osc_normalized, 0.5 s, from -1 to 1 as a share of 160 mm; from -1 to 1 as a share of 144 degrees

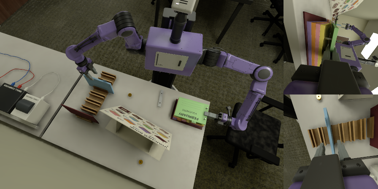R 288 -487 191, 4 26 -97, 98 -17 -1, 42. L 366 303 70, -16 -98 -9, -1 -9 100, 10. Base. Camera 775 -68 1048, -43 -8 -90, -19 98 1

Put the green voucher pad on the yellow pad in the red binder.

[0.000, 0.000, 0.000, 0.000, 0.000, 0.000, 0.10, -0.001, -0.001, -0.011, -0.002, -0.001, 0.000, 0.47, 0.000, 0.000, 0.000]
